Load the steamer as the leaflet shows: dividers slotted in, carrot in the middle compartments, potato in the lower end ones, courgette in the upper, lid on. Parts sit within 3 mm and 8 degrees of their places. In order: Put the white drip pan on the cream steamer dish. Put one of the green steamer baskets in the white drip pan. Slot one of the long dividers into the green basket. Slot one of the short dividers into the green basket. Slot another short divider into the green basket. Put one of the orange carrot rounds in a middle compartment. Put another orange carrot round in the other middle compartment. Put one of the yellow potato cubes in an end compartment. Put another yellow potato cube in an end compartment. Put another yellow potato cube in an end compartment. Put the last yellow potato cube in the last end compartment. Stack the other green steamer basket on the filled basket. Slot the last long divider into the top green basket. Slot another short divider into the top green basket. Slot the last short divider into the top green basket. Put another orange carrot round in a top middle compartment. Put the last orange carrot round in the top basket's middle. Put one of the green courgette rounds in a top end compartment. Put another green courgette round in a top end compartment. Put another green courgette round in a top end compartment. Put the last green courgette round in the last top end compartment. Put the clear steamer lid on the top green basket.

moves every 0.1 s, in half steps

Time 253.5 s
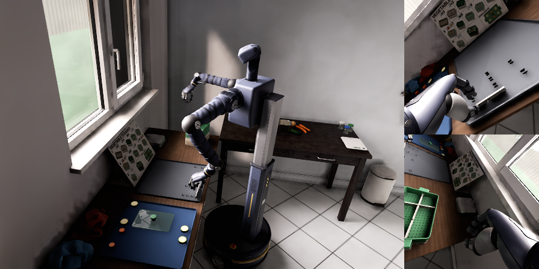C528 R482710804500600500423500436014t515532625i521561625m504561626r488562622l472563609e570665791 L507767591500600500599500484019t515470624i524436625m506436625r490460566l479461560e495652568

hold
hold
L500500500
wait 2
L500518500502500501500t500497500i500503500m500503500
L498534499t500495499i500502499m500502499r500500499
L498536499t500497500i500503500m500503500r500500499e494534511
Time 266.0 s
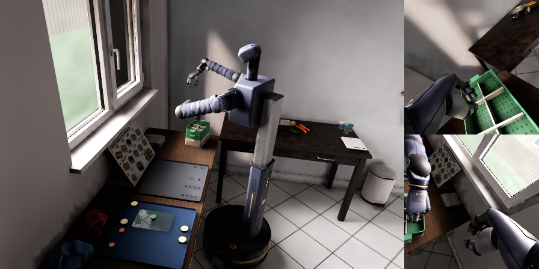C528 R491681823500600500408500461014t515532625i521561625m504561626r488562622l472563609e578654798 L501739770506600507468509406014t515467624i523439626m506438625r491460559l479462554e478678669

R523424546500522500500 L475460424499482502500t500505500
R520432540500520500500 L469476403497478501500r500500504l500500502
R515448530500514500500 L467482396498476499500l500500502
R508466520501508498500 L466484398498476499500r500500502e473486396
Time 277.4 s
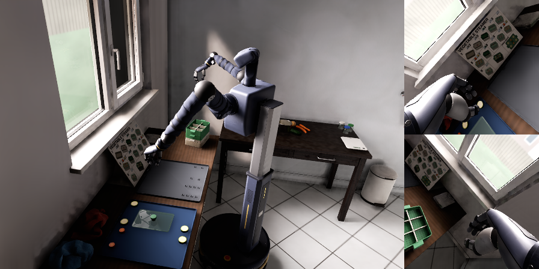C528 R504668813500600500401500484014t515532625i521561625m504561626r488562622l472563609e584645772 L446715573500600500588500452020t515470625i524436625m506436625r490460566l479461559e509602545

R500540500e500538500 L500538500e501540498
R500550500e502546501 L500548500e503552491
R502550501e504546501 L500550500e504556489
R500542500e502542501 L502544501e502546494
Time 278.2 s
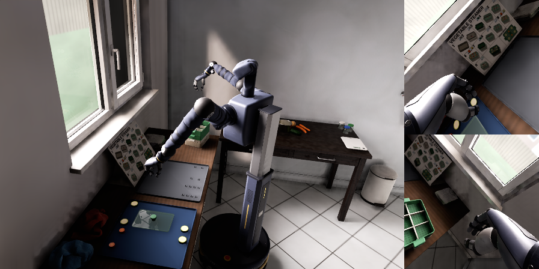C528 R504687813500600500401500484014t515532625i521561625m504561626r488562622l472563609e584663772 L446734573500600500588500452020t515470625i524436625m506436625r490460566l479461559e509621544

R500540500e500542500 L500540500e499540502
R500540500e500542500 L500540500e499540502
R500540500e500542500 L500540500e499540502
R500542500e500542500 L500542500e500542500
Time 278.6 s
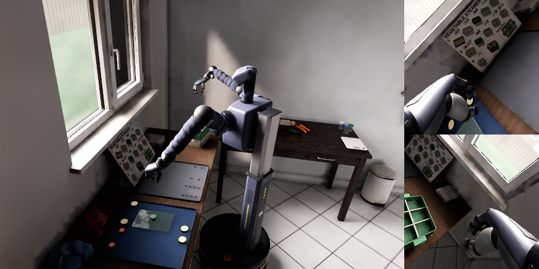C528 R503696813500600500401500484014t515532625i521561625m504561626r488562622l472563609e584672772 L446743573500600500588500452020t515470625i524436625m506436625r490460566l479461559e509630544

R500540500e500542500 L500542500e500542500
R500542500e500542500 L500542500e500542500
R500540500e500542500 L500540500e500540500
R500538500e500540500 L500538500e499538502
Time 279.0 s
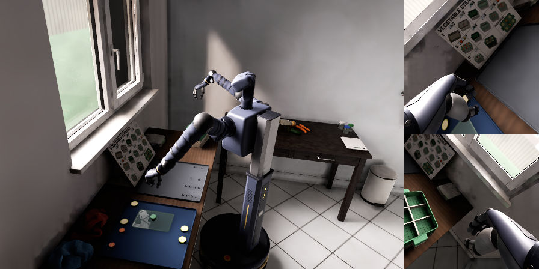C528 R503705813500600500401500484014t515532625i521561625m504561626r488562622l472563609e584681772 L446752573500600500588500452020t515470625i524436625m506436625r490460566l479461559e509639544

R500532500e498536499 L502532501e497528509
R502520501e498524499 L502520501e496516511
hold
hold
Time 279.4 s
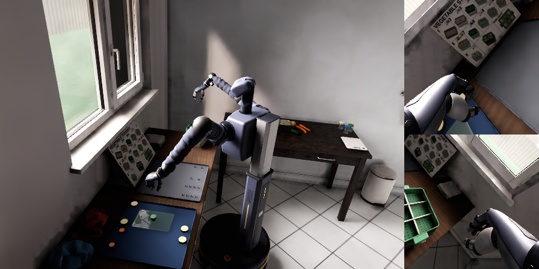C528 R503710813500600500401500484014t515532625i521561625m504561626r488562622l472563609e584686772 L447757573500600500588500452020t515470625i524436625m506436625r490460566l479461559e509643546

hold
hold
hold
hold
R500502500 Lt500505501i500494502m500503498
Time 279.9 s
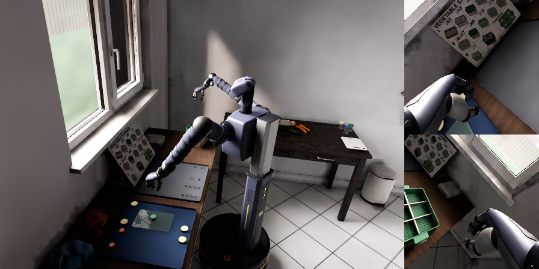C528 R503710813500600500401500484014t515532625i521561625m504561626r488562622l472563609e584686772 L447757573500600500588500452020t515470625i524436625m506436625r490460566l479461559e509643545

L500500500t500517502i498481503m499515486
Lt500531501i495468501m499521468
Lt501535498i495468498m499514459
Lt500527496i494477495m500506464
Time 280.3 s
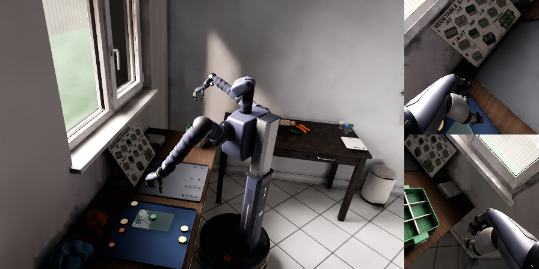C528 R503710813500600500401500484014t515532625i521561625m504561626r488562622l472563609e584686772 L447757573500600500588500452052t515498626i520406627m505456595r490460566l479461559e509643545

Li495489497m501500481
Lt500506498m501501492
hold
Lm500500499
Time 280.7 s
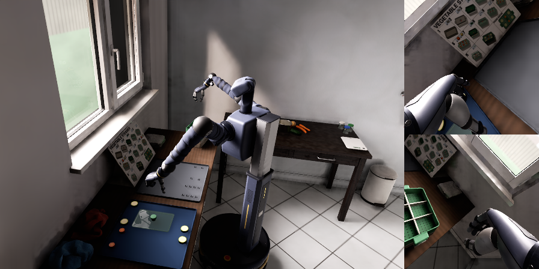C528 R503710813500600500401500484014t515532625i521561625m504561626r488562622l472563609e584686772 L447757573500600500588500452071t515512623i515395624m506457575r490460566l479461559e509643545

hold
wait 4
L497500495t500498501i500502501
L484504472500498500500t500485502i500515502
L468508445500496500500t500483502i500517502
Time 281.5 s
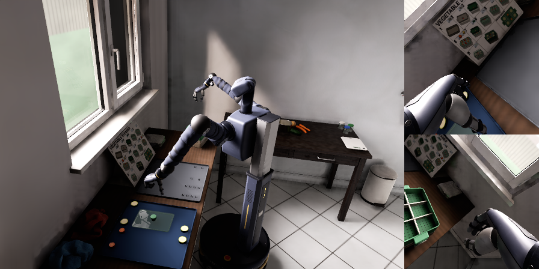C528 R504710813500600500401500484014t515532625i521561625m504561626r488562622l472563609e584686772 L444757568500600500588500453060t515505625i515403626m506457575r490460566l479461559e506642547

L457510427500494500500
L452512415500492500500t500491499i500509499
L452512408500492500500t500491499i500510499
L453512406500492500500t500489500i500511500
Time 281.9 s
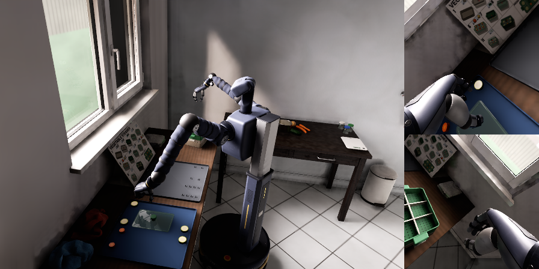C528 R503710813500600500401500484014t515532625i521561625m504561626r488562622l472563609e584686772 L434760549501600500591500458038t515490624i515418625m506457575r490460566l479461559e493644553

L449510405499492502500t500488500i500511500
L447508406499492502500t500496500i500504500m500500499r500500499
L447508406500492500500t500501500i500502500
L447510406498492499500t500498500i500502500
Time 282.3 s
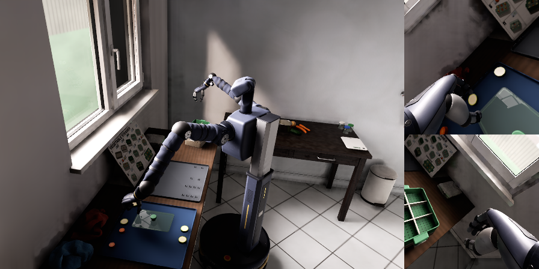C528 R503710813500600500401500484014t515532625i521561625m504561626r488562622l472563609e584686772 L423762529501600501593500463029t515484624i515425625m506457574r490460566l479461559e484655553

L450512410497492501500
L455514420499494502500t500495500m500500501
L468516443499496502500t500494499i500507499m501500500
L482516466t500499500i500501500m500500501
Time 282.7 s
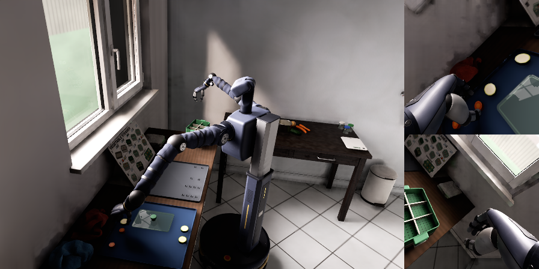C528 R503710813500600500401500484014t515532625i521561625m504561626r488562622l472563609e584686772 L414766514501600501594500467021t515479624i515429625m506457574r490460566l479461559e478672551

L490510484497498501500
L496504494
L499502497
hold
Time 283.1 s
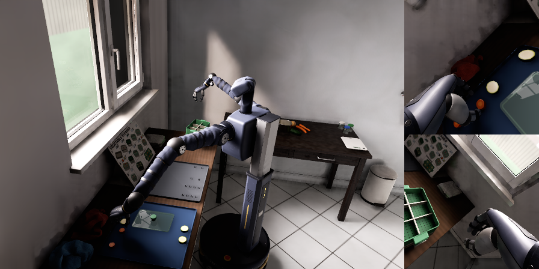C528 R503710813500600500401500484014t515532625i521561625m504561626r488562622l472563609e584686772 L414767512501600500594499467023t515480624i516428625m506457575r490460566l479461559e478676551

hold
hold
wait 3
L501500503
hold
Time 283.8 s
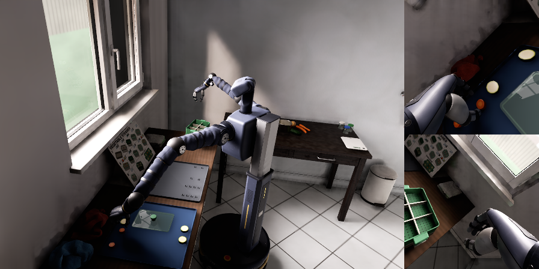C528 R503710813500600500401500484014t515532625i521561625m504561626r488562622l472563609e584686772 L414767512500600500594500467023t515480624i516427625m506457575r490460566l479461559e478675551

hold
L500498500
hold
L500504500
L500522500
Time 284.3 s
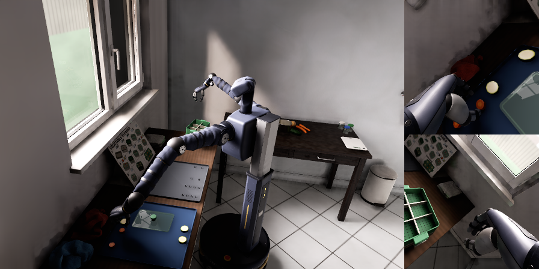C528 R504710813500600500401500484014t515532625i521561625m504561626r488562622l472563609e584686772 L414768512500600500594500467023t515480624i516427625m506457575r490460566l479461559e478675551

L500540500499498502500
L499546497
L499540497
L500524500
